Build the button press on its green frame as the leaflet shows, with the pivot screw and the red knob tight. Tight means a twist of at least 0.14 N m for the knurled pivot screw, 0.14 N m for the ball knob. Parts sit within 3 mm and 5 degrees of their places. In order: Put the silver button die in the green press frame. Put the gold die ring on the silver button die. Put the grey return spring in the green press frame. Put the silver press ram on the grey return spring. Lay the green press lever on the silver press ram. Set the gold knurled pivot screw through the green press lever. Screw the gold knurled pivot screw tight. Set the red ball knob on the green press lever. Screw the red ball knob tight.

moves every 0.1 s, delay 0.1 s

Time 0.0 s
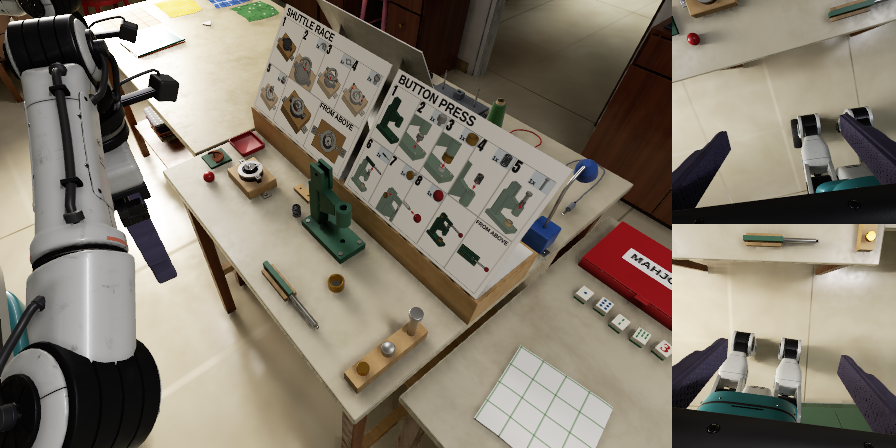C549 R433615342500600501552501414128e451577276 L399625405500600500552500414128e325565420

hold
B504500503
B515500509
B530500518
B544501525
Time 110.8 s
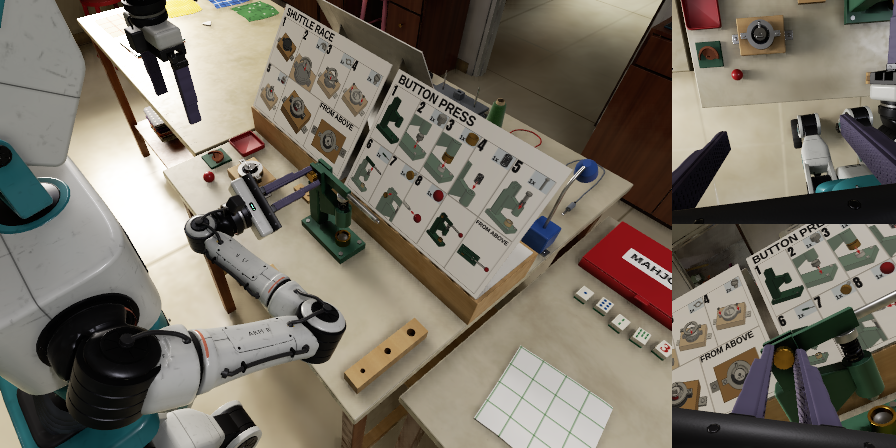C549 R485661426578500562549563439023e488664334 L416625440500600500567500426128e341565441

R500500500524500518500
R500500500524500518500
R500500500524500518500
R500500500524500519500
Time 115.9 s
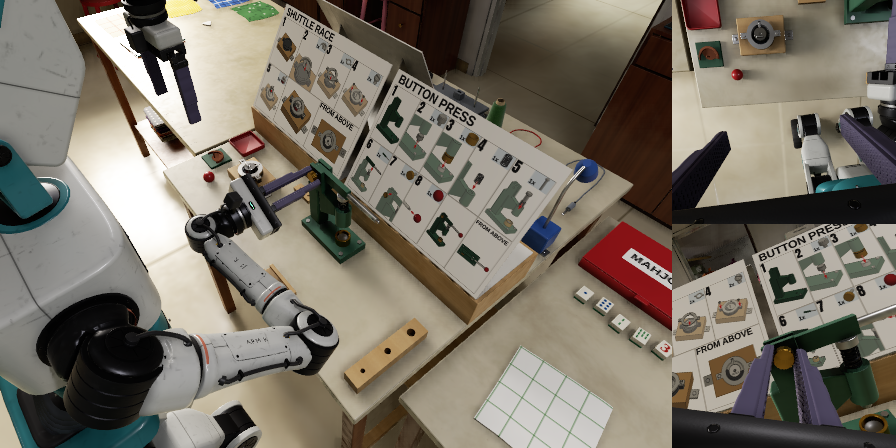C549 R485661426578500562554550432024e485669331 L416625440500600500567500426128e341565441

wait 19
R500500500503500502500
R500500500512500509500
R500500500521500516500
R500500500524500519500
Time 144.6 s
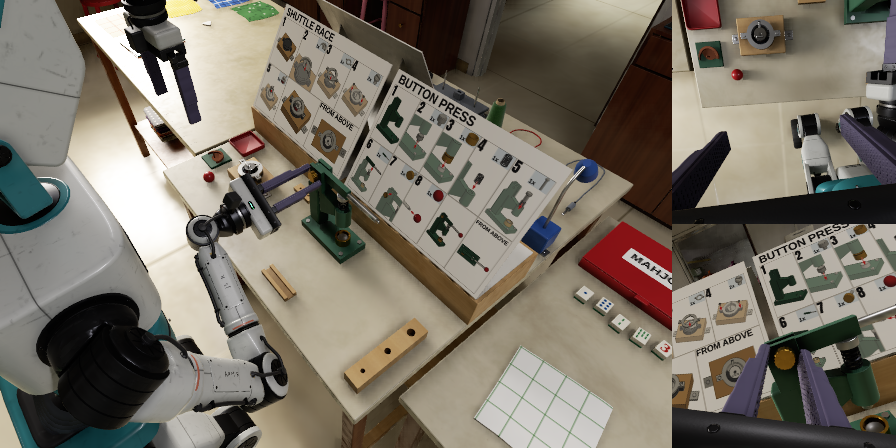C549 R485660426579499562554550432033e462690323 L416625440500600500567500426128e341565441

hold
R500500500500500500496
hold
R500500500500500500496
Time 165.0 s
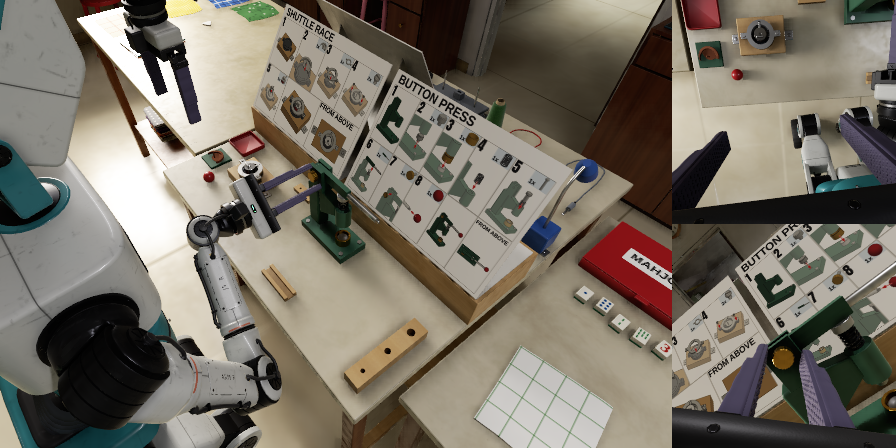C549 R485661426579499561545568443037e460691322 L416625440500600500567500426128e341566441

R501499500476500481500
R500500500476500482500
R500500500476501482500
R500500500476501482500
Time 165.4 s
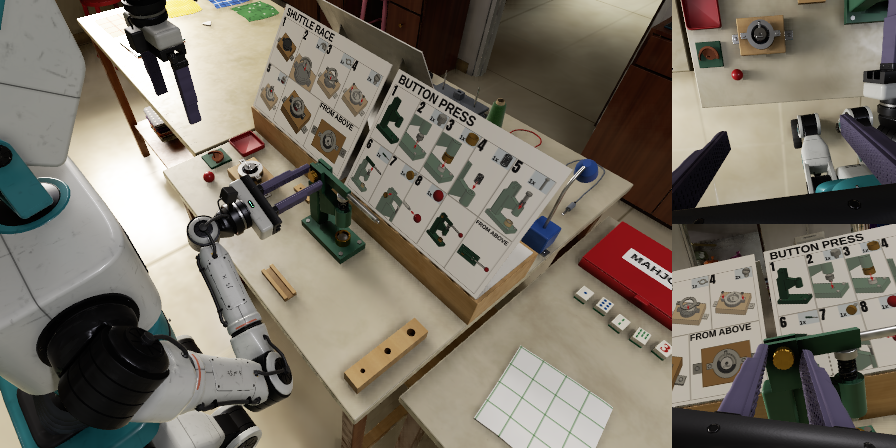C549 R485660425579499562560528425037e465688323 L416625440500600500567500426128e341566441

R500500500476500482500
R500500501476500482500
R500500501476500482500
R500501500476500482500
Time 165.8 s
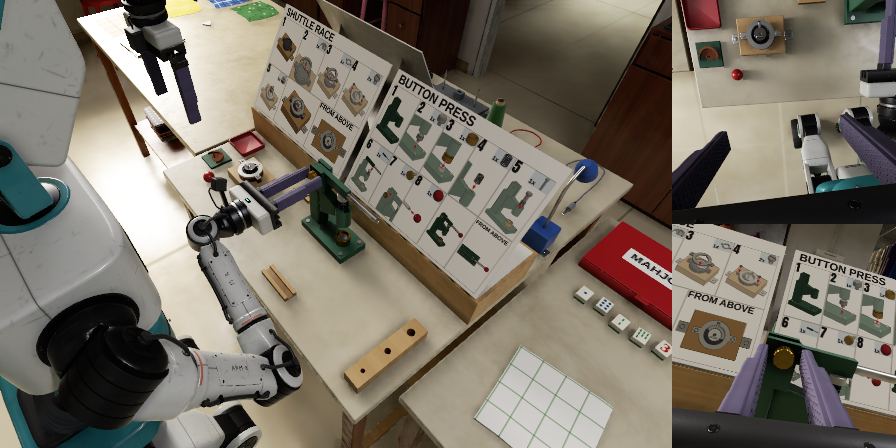C549 R485660425579499562561482422037e469686324 L416625440500600500567500426128e341566441

R500500499476500482500
R500500500476500482500
R500500501476500482500
R500499501476500482500
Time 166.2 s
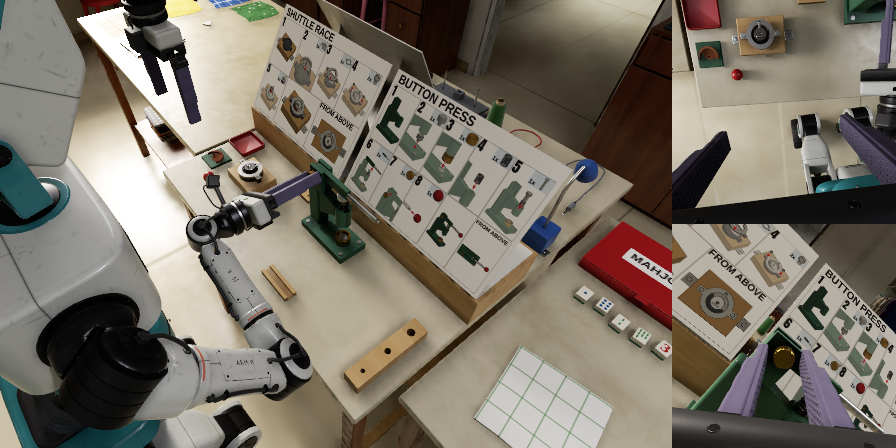C549 R485660425578500562550440437037e474682326 L416625440500600500567500426128e341566441

R500500500476501482500
R500500499476500481500
R500500500476500482500
R500500500476500482500
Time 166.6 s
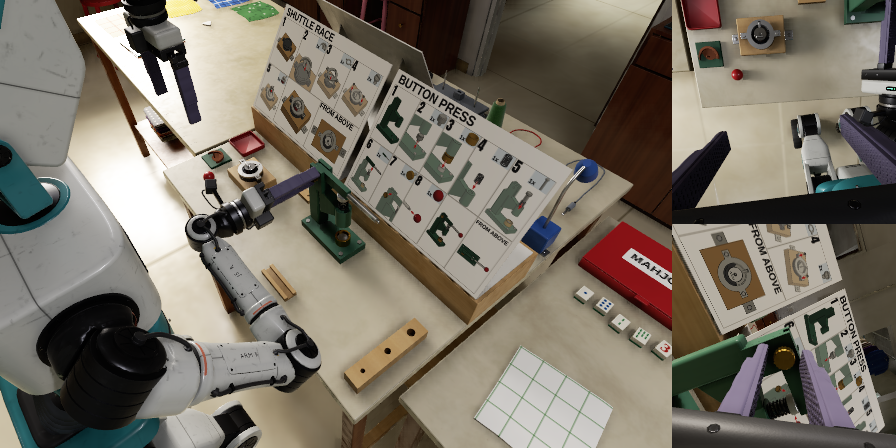C549 R485660425579500562527410465037e478678328 L416625440500600500567500426128e341566441

R500500500476500482500
R500500500480500485500
R500500500490500493500
hold
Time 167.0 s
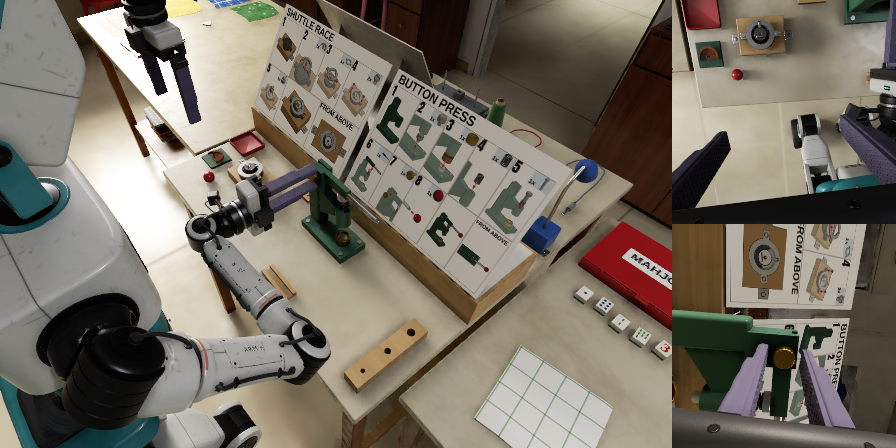C549 R485660425579501562502400498037e481674330 L416625440500600500567500426128e341566441

hold
hold
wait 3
R499500501500500500496
hold
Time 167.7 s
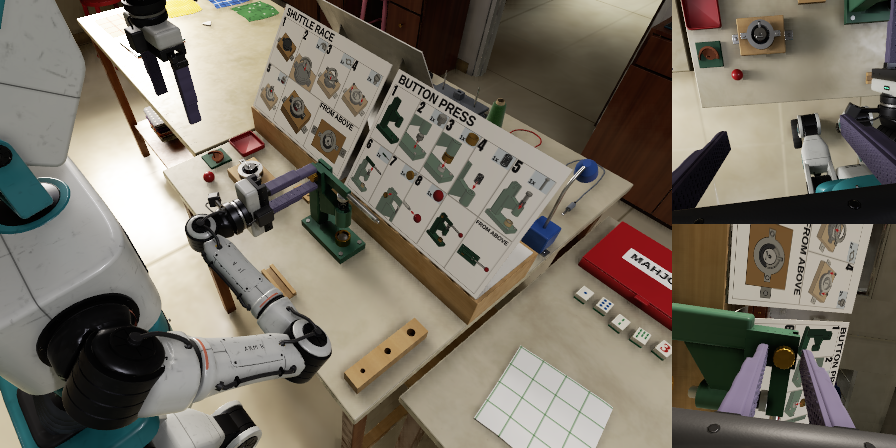C549 R485660425579501562501400500037e482674330 L416625440500600500567500426128e341566441

hold
hold
R501500500
hold
R500500499500500500496
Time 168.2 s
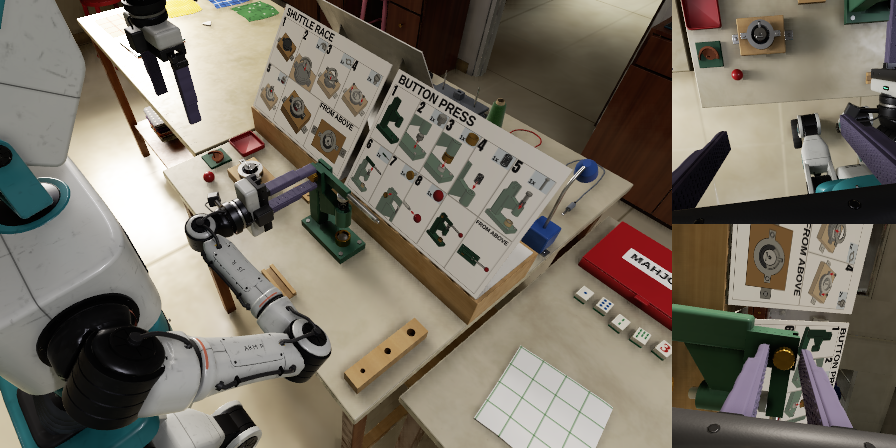C549 R485660426579501562501400500033e481674330 L416625440500600500567500426128e341566441

hold
R500501500500500500496
hold
R500500500500500500496
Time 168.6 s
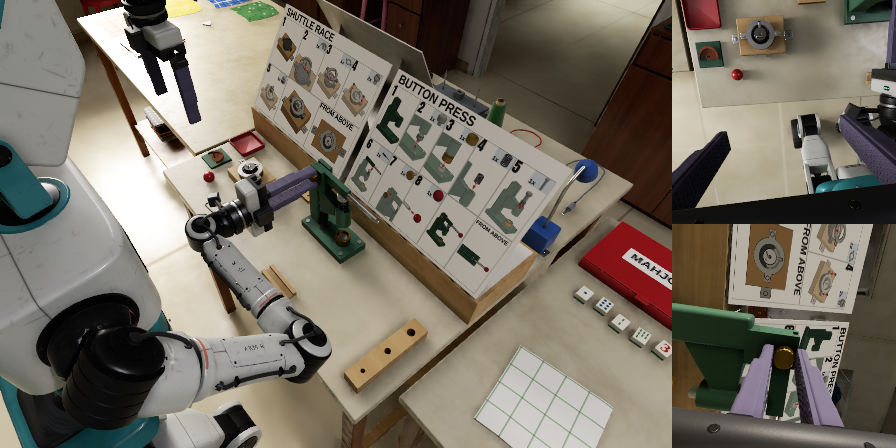C549 R485660425579501562501400500025e482674330 L416625440500600500567500426128e341566441

hold
R500500500500500500496
hold
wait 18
R500500500502500502500
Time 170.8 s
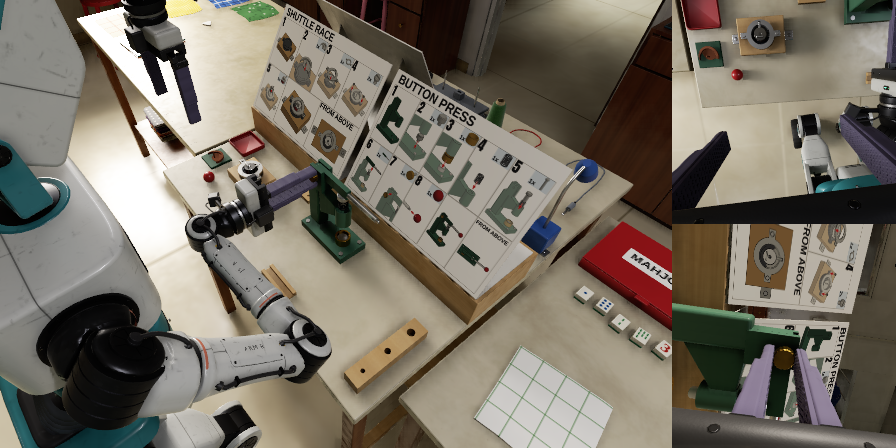C549 R485660426579501562501400500023e482674330 L416625440500600500567500426128e341566441

R500500500507500505500
R500500500511500508500
R500500500512500509500
R500500500512500509500
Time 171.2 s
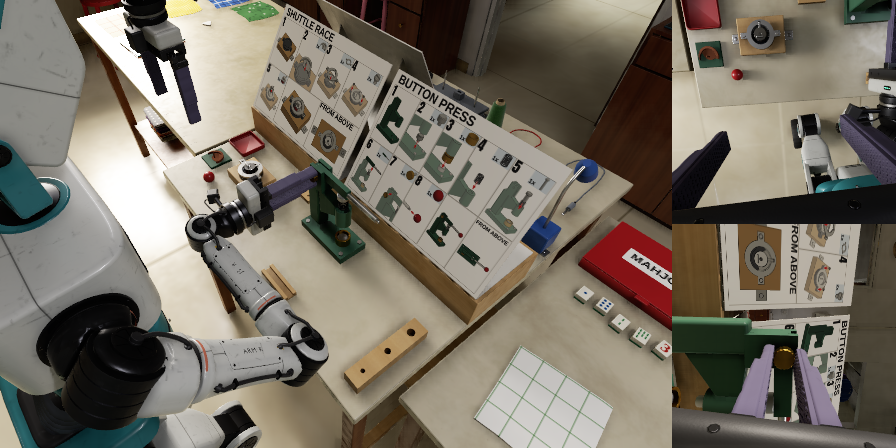C549 R485660425579501562510401489023e480675329 L416625440500600500567500426128e341566441

R500500500512500509500
R500500500512500509500
R500500500512500509500
R500500500512500509500
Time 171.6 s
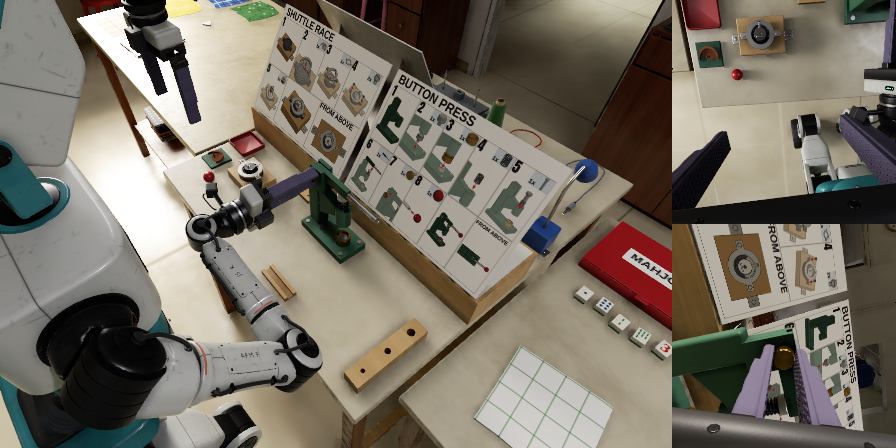C549 R485660425579500562523407471023e478678328 L416625440500600500567500426128e341566441

R500500500512500509500
R500500500512500509500
R500500500512500509500
R500500500512500509500
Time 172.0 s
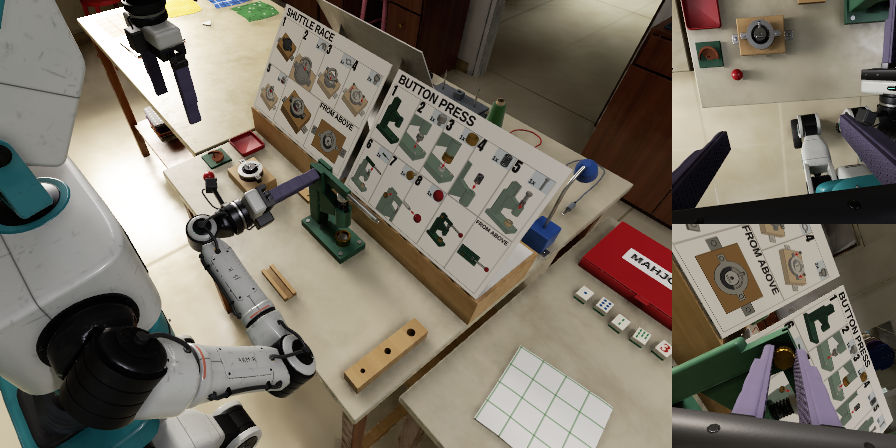C549 R485660425579500562536418455023e475681326 L416625440500600500567500426128e341566441

R500500500512500509500
R500500500512500509500
R500500500512500509500
R500500500512500509500
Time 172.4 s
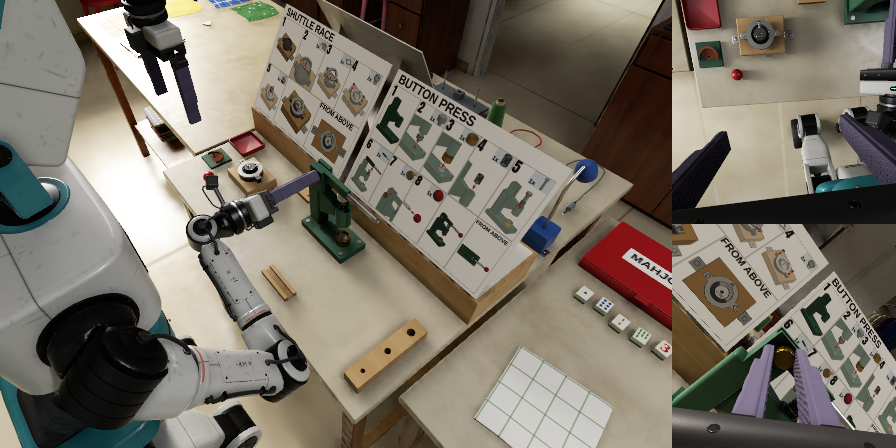C549 R485660425579500562546434441023e472684325 L416625440500600500567500426128e341566441

R500500500512500509500
R500500500510500508500
hold
hold
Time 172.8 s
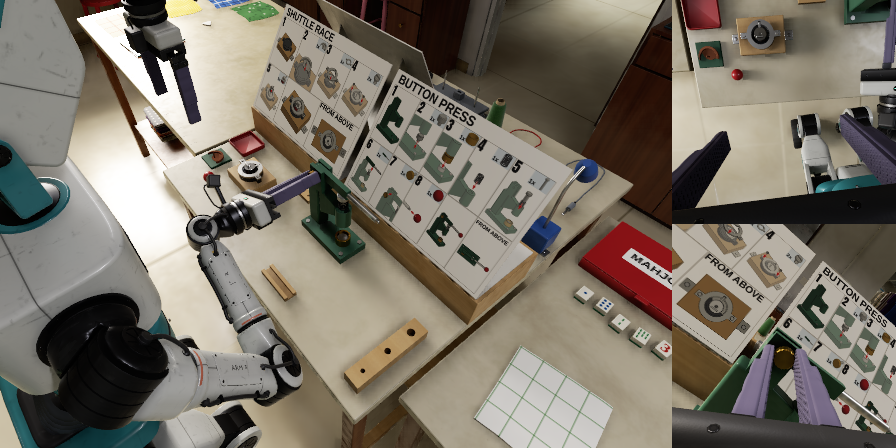C549 R485660425579500562554450432023e469686324 L416625440500600500567500426128e341566441

R500500500501500501500
R500500500511500508500
R500500500523500517500
R500500500528500521500
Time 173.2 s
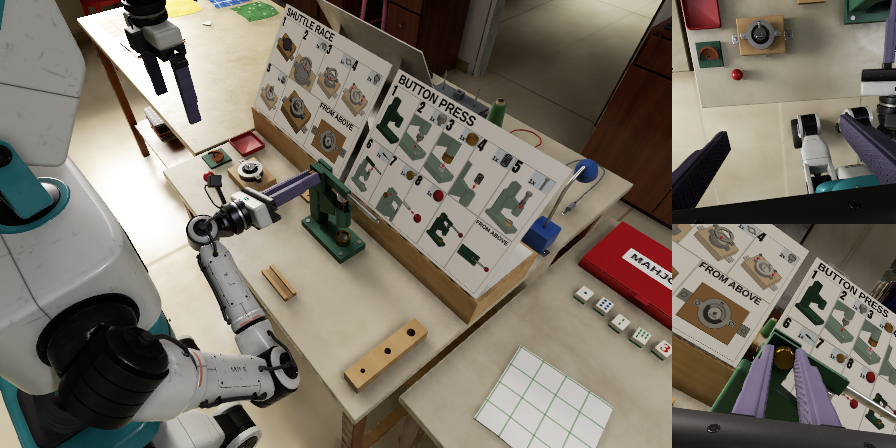C549 R485660425579499562557464427023e467687324 L416625440500600500567500426128e341566441

R500500500529500522500
R500500500529500522500
R500500500529500522500
R500500500529500522500
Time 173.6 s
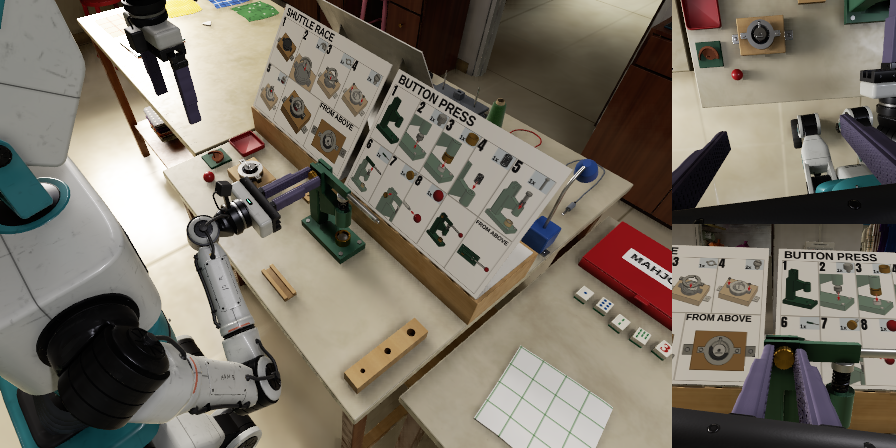C549 R485660426579499562561518423023e459691322 L416625440500600500567500426128e341566441

R500500500529500522500
R500500500529500522500
R500500500529500522500
R500500500529499522500
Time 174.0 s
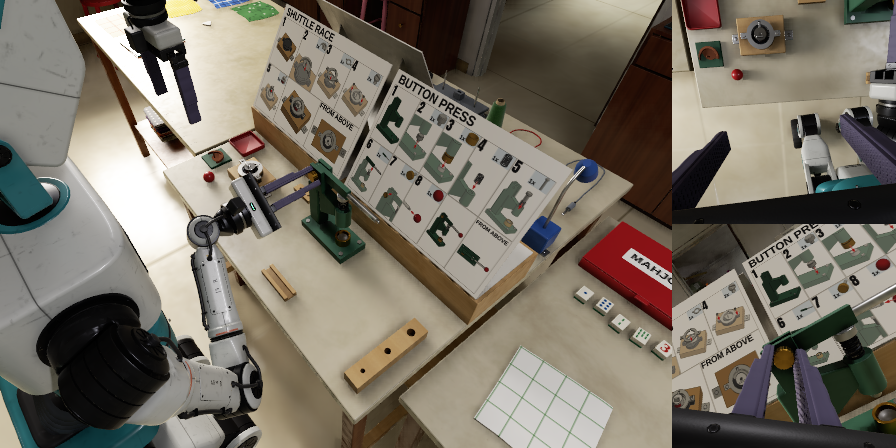C549 R485661426579499561546568442023e451694321 L416625440500600500567500426128e341566441

R500500500500500500500
hold
hold
hold
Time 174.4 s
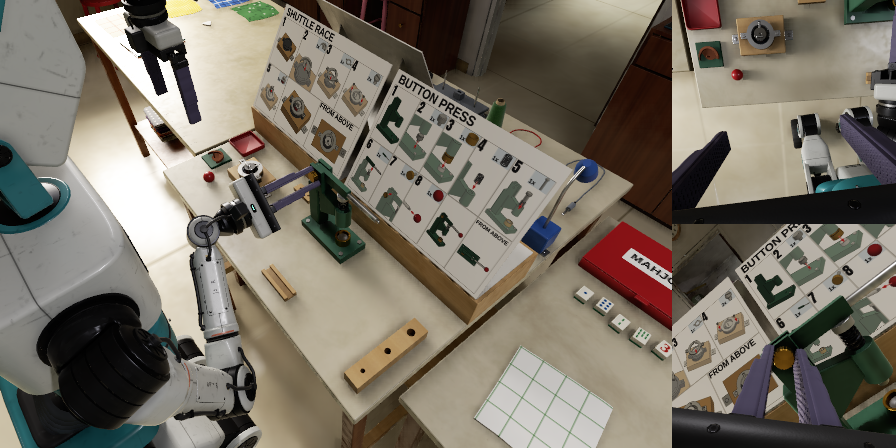C549 R485661426579499561543573446023e448695320 L416625440500600500567500426128e341566441

hold
R500500500500500500514
hold
hold
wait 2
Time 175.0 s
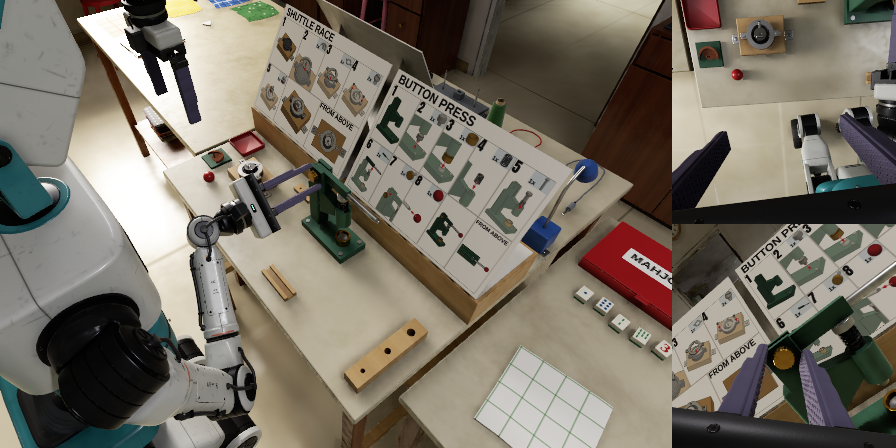C549 R485661426579499561543573446037e448695320 L416625440500600500567500426128e341566441

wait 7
Re517495502
Re532490505
R501500500e535487506
Re533485507
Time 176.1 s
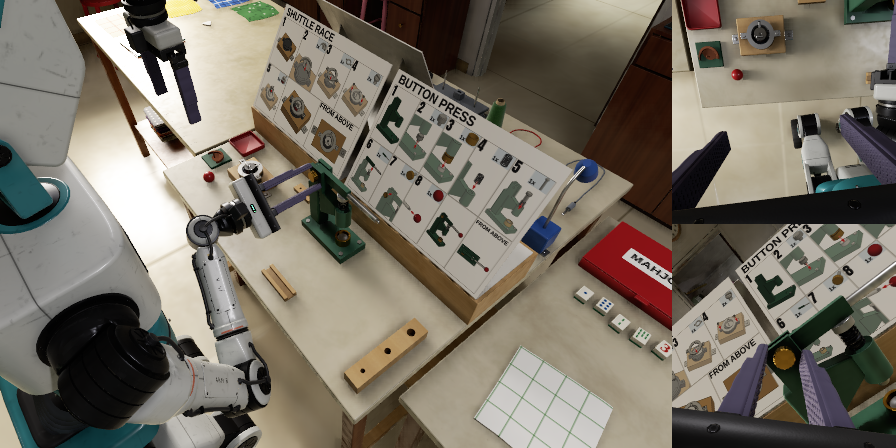C549 R485661426579498561543573446037e455693321 L416625440500600500567500426128e341565441

Re532483508
Re524486507
hold
hold
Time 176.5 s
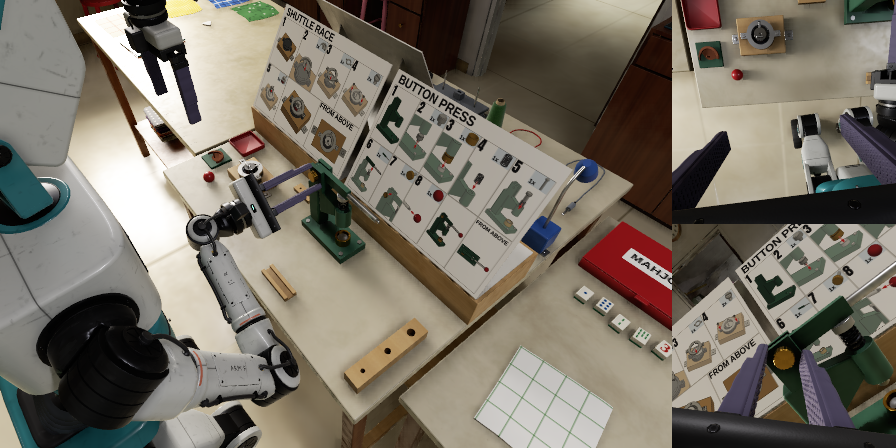C549 R485661426579498561543573446037e468686324 L416625440500600500567500426128e341565441

hold
R500500500495500496500
R500500500486500490500
R500500500480500485500
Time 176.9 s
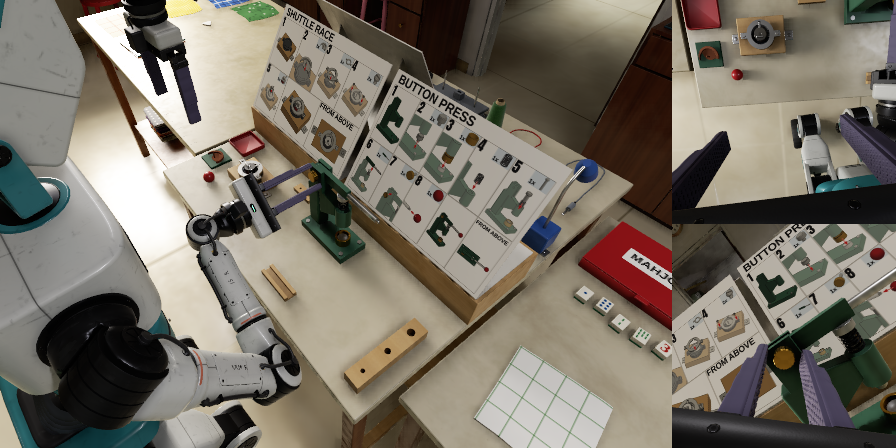C549 R485661426579499561546567442037e468686325 L416625440500600500567500426128e341566441

R500500500478500483500
R500500500478500483500
R500499500478500484500
R500500500478500484500
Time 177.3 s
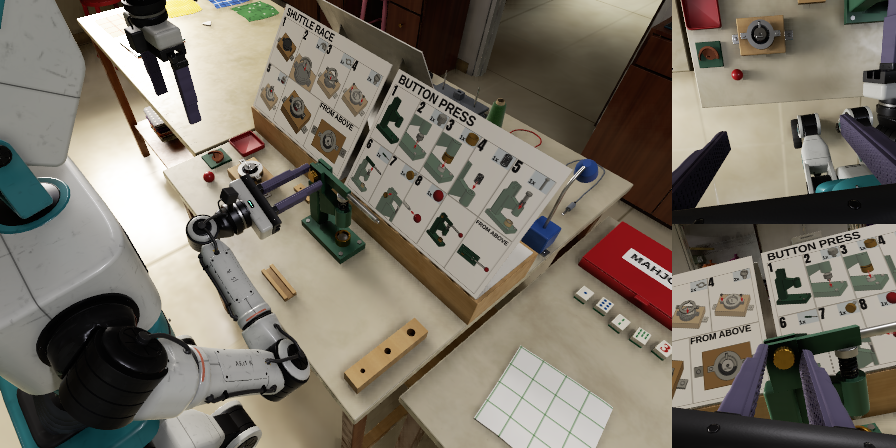C549 R485660426579499562559532425037e472683326 L416625440500600500567500426128e341566441

R500500500479500484500
R500500500479500484500
R500500500478500483500
R500500501478500483500
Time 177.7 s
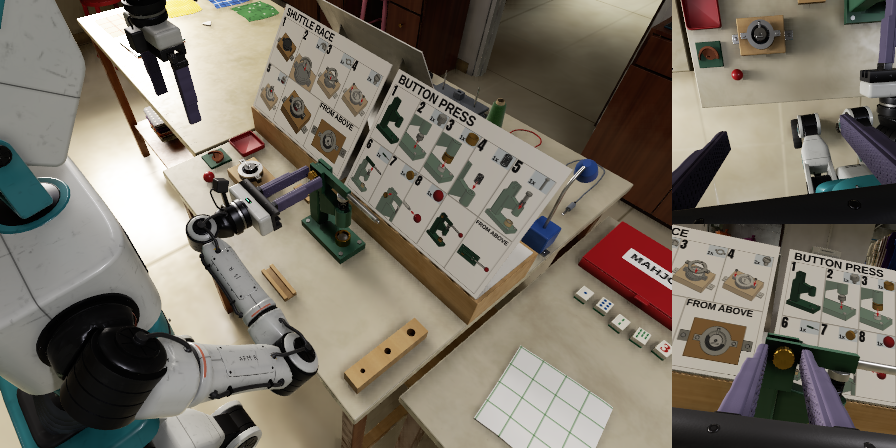C549 R485660425579499562561491422037e476680327 L416625440500600500567500426128e341566441

R500500500478501484500
R500501500478501484500
R500500500479500484500
R501500500479500484500
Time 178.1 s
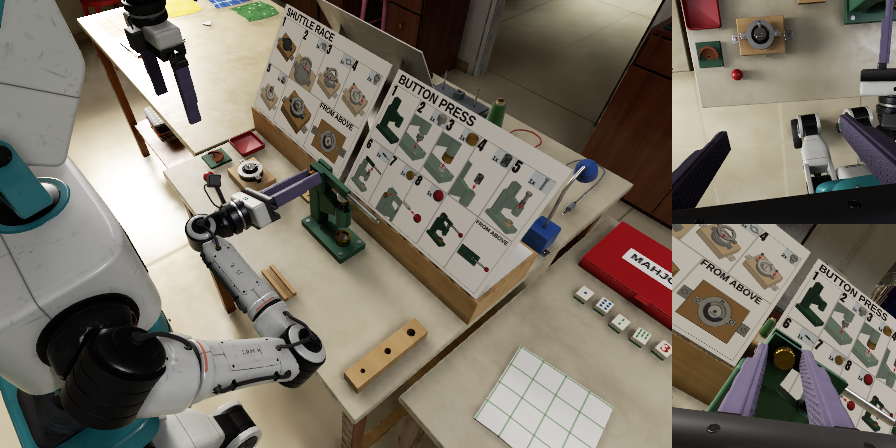C549 R485660425579500562553450431037e479677329 L416625440500600500567500426128e341565441

R500500500478500484500
R500500500478500484500
R500500500478500483500
R500500500478500483500
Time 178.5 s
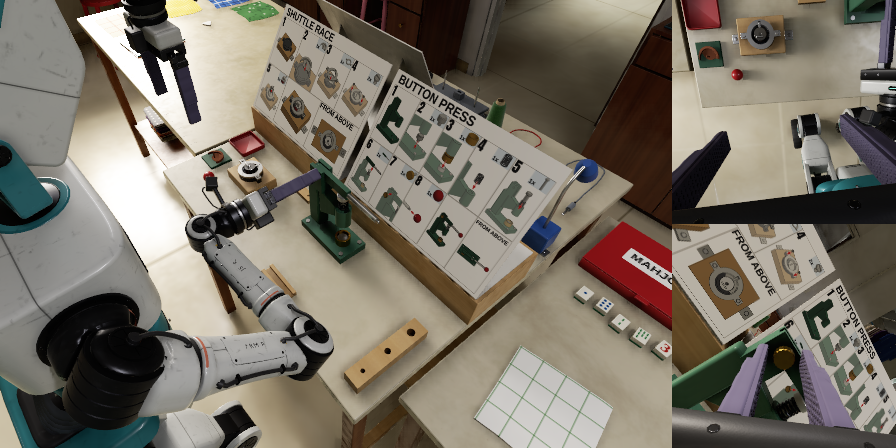C549 R485660425579500562537419453037e483672330 L416625440500600500567500426128e341565441

R500500500479500484500
R500500501479500484500
R500499500478500484500
R500500500478500484500
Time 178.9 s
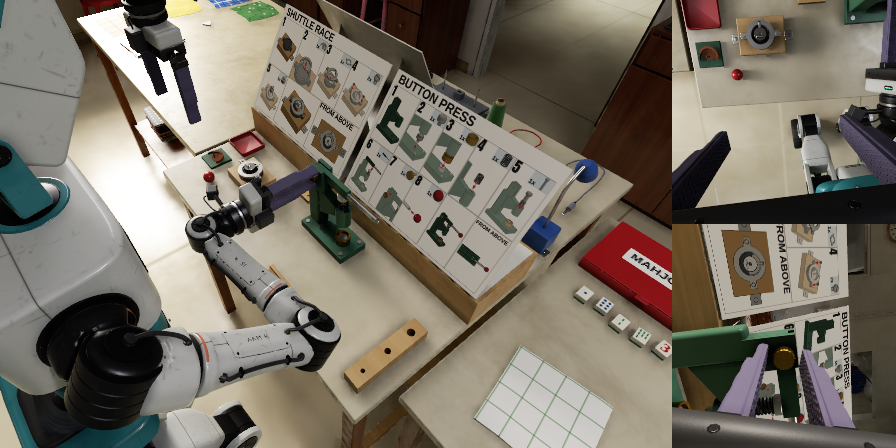C549 R485660426579500562513402483037e486668332 L416625440500600500567500426128e341565441

R500500500478500484500
R500500500478500483500
R499500500479500483500
R500500500479500484500
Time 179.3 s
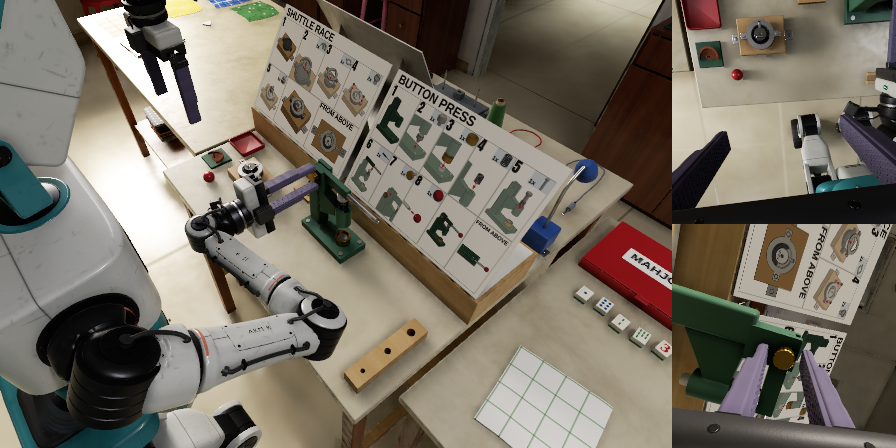C549 R485660426579501562488402517037e488663335 L416625440500600500567500426128e341565441

R500500500478500484500
R500500500478500484500
R500500500479501484500
R500500500484500487500
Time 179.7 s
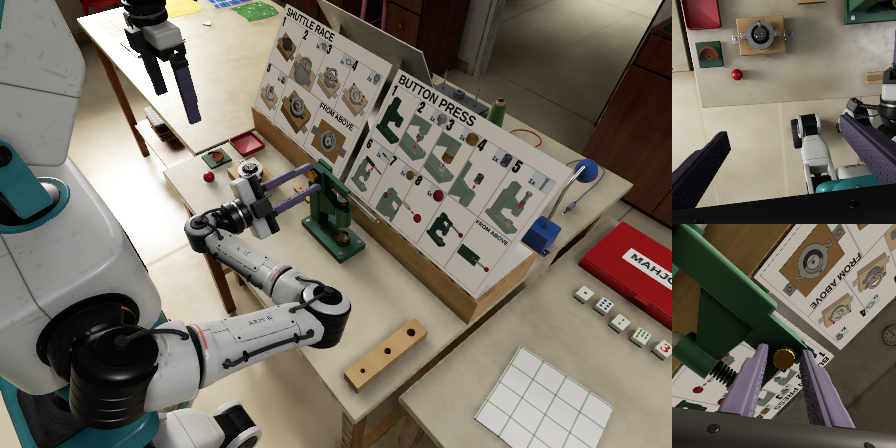C549 R485660426579501561465419547037e490657337 L416625440500600500567500426128e341565441

R500500500492500494500
hold
hold
hold
hold
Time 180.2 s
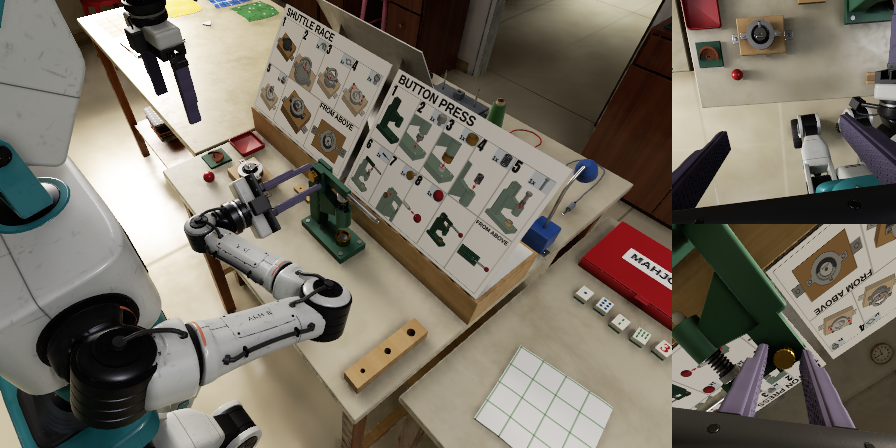C549 R485660426579501561458428555037e491654339 L416625440500600500567500426128e341565441

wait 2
R499500501500500500496
hold
R500500500
R501500499500500500496
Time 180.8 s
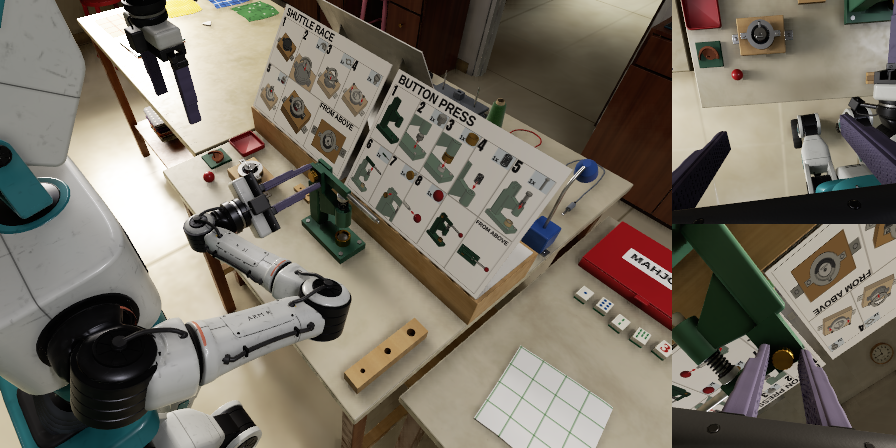C549 R485660426579501561458428555033e491654339 L416625440500600500567500426128e341566441

hold
R501500500500500500496
hold
R500500500500500500496
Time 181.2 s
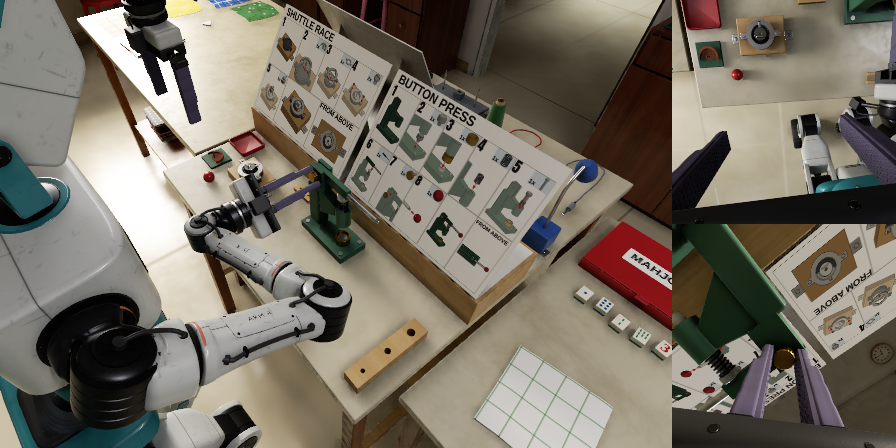C549 R485660426579501561458428555026e491654339 L416625440500600500567500426128e341566441

hold
R500500500500500500496
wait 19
R500500500507500505500
R500500500519500515500
R500500500528500521500
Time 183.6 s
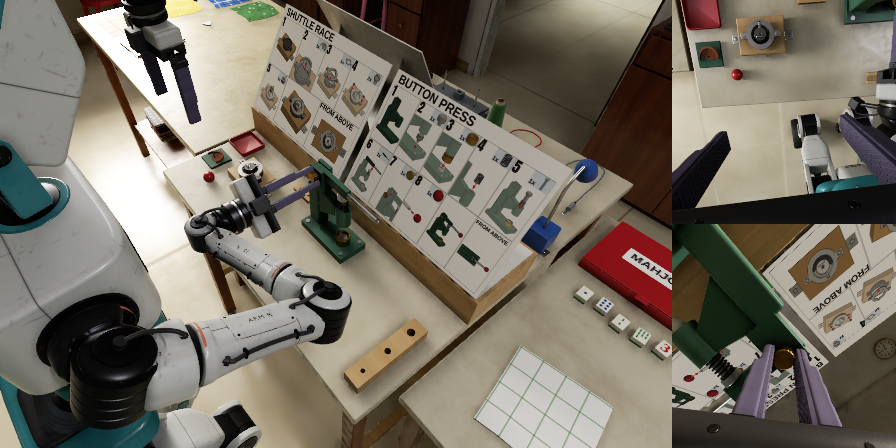C549 R485660426579501561463421549023e491655338 L416625440500600500567500426128e341566441

R500500500530500523500
R500500500530500523500
R500500500530500522500
R500500500530500522500
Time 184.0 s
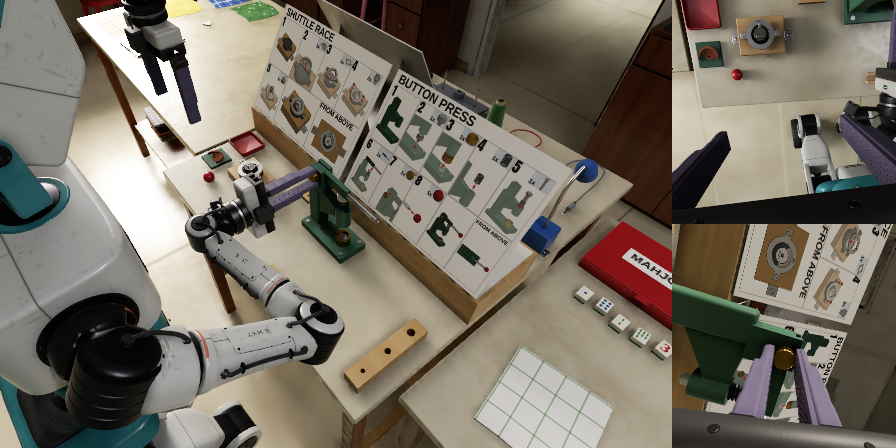C549 R485660426579501562495400507023e487665334 L416625440500600500567500426128e341566441

R500500500530500523500
R500500500530500523500
R500500500530500523500
R500500500530500523500
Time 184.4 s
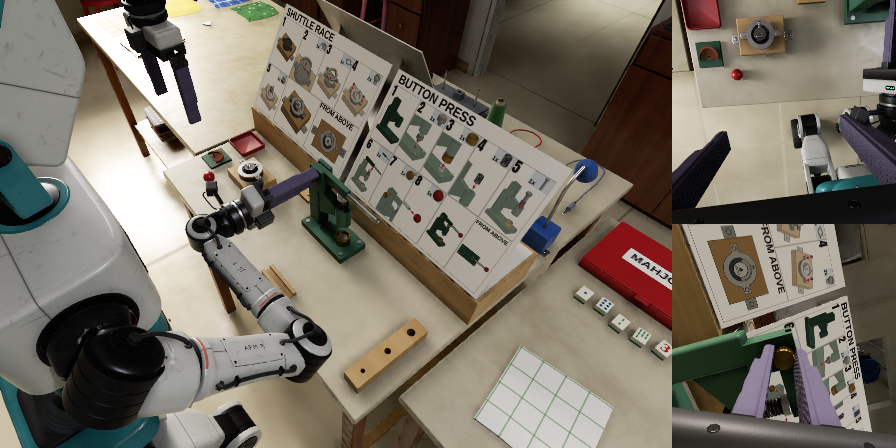C549 R485660426579500562529412463023e482674330 L416625440500600500567500426128e341566441

R500500500530500523500
R500500500530500523500
R500500500530500522500
R500500500530500522500
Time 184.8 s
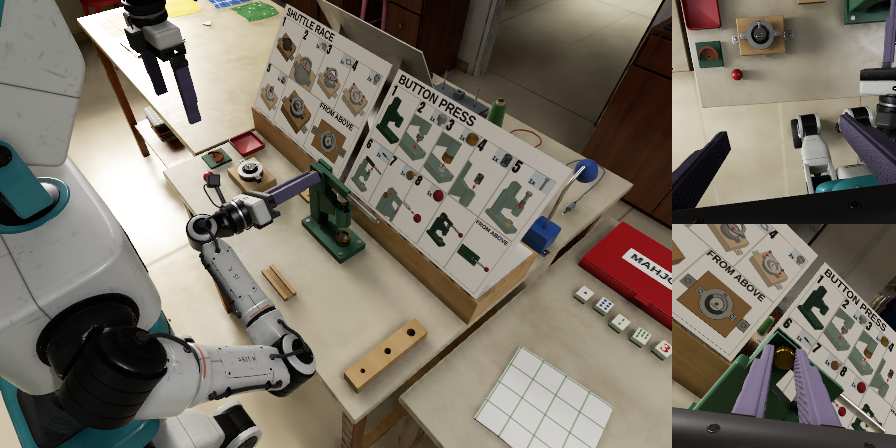C549 R486660426579500562554452431023e475681327 L416625440500600500567500426128e341566441

R500500500530500523500
R500500500530500523500
R500500500530500523500
R500500500530500523500
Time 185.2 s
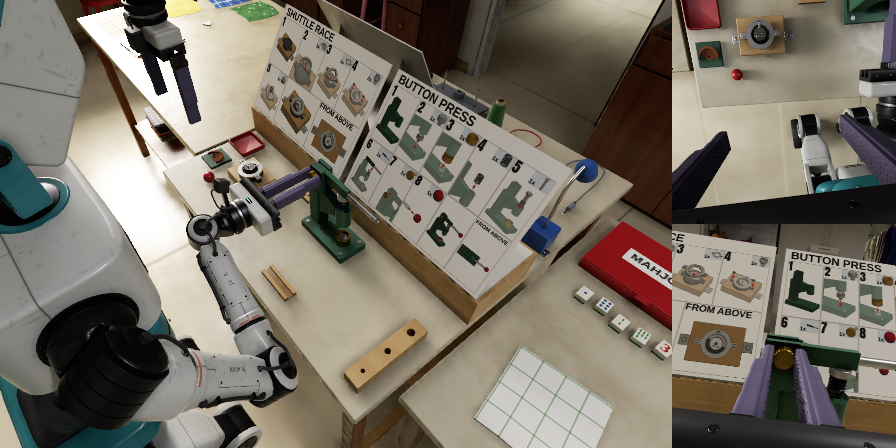C549 R486660426579499561561508421023e467687324 L416625440500600500567500426128e341566441

R500500500530500523500
R500500500530500522500
R500500500530500522500
R500500500530500523500
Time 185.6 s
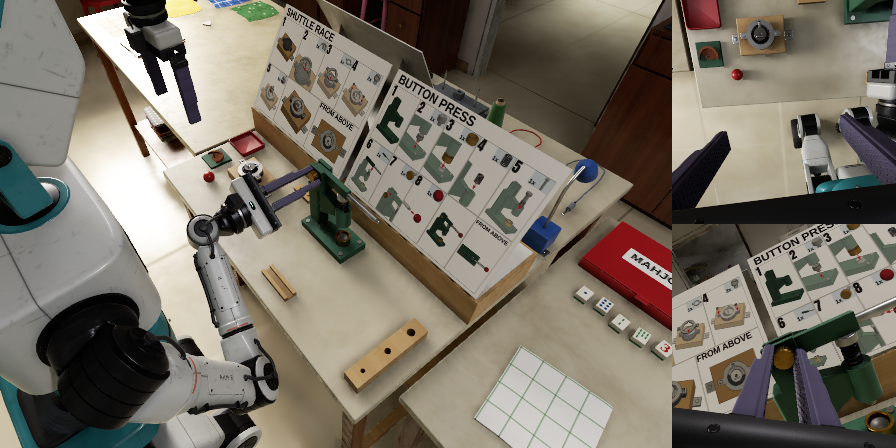C549 R485661426579498561549561437023e458691322 L416625440500600500567500426128e341566441

R500500500530499523500
R500500500530499523500
R500500500530500523500
R500500500500500500500
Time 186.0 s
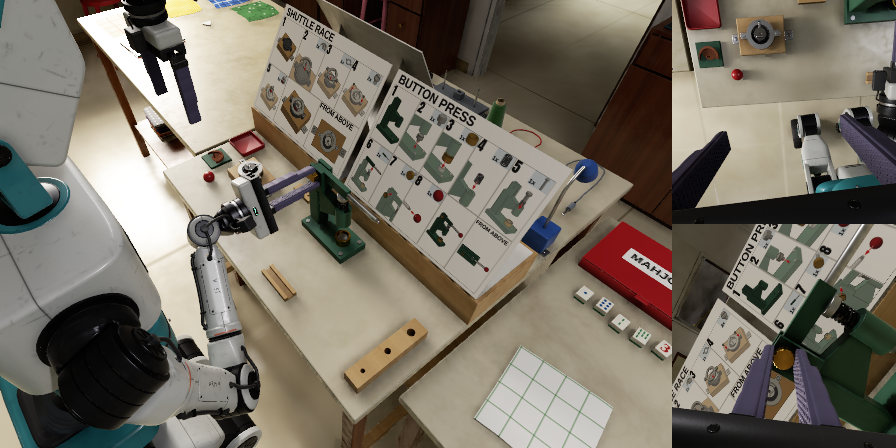C549 R485661426579499561521594474023e449695320 L416625440500600500567500426128e341566441

hold
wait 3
R500500500500500500514
hold
hold
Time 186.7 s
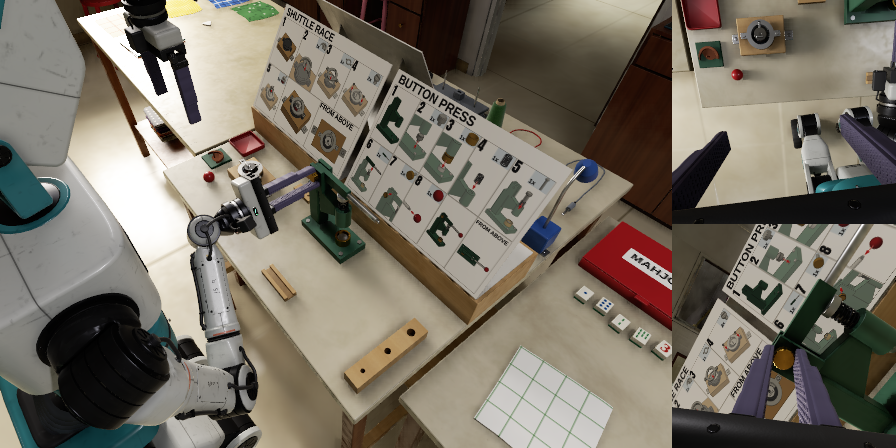C549 R485661426579499561525592469023e448695320 L416625440500600500567500426128e341565441

hold
hold
hold
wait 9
Re517495502
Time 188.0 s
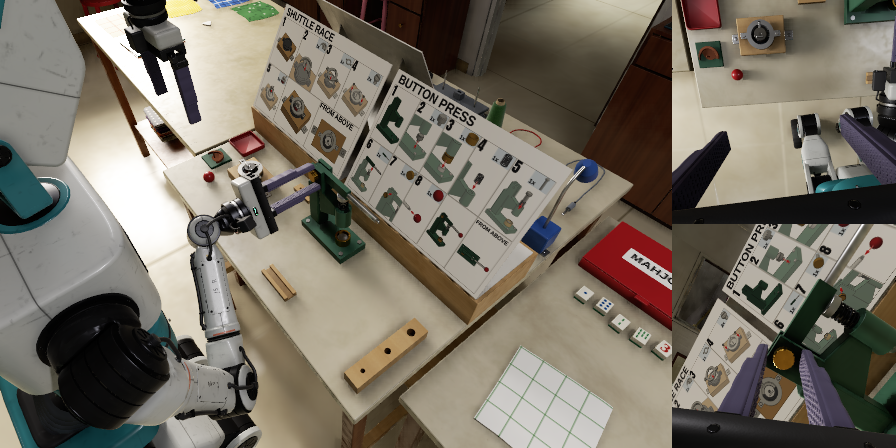C549 R485661426579499561525592469037e448695320 L416625440500600500567500426128e341566441

Re531490505
Re534487506
Re533485507
Re532483508
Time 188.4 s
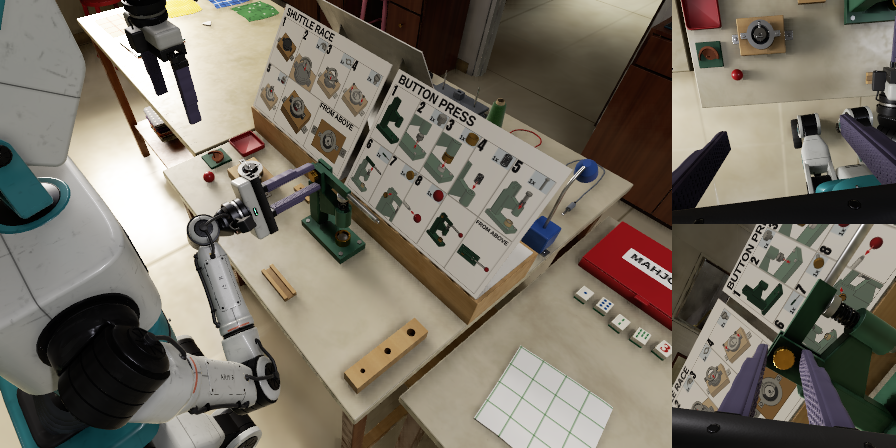C549 R485661426579499561525592469037e459691322 L416625440500600500567500426128e341565441

Re525485507
hold
hold
hold
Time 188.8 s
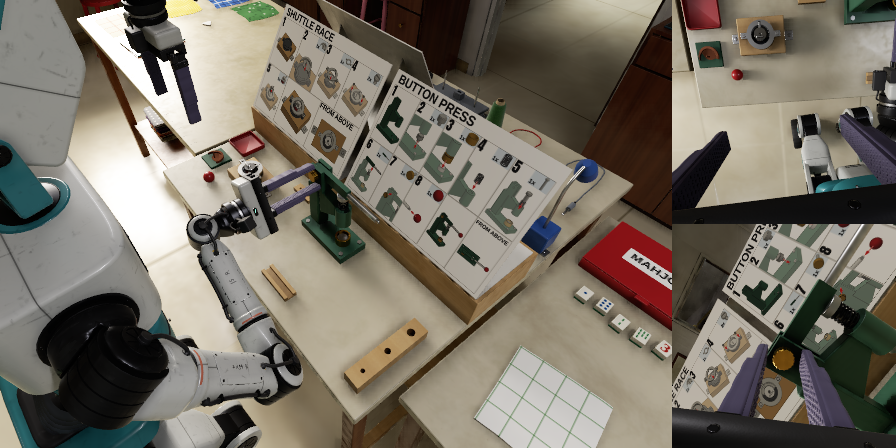C549 R485661426579499561525592469037e469686325 L416625440500600500567500426128e341565441

R500500500499500499500
R500500500492500494500
R500500500483500487500
R500499501479500484500
R500500500478500484500
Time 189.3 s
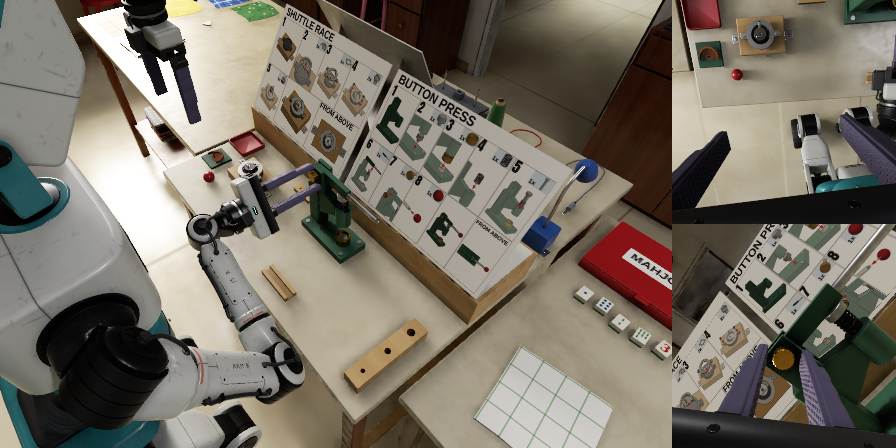C549 R485661426579499561534584458037e470685325 L416625440500600500567500426128e341565441

R500500500478500484500
R500500500478500483500
R500500500478500483500
R500501500478500484500
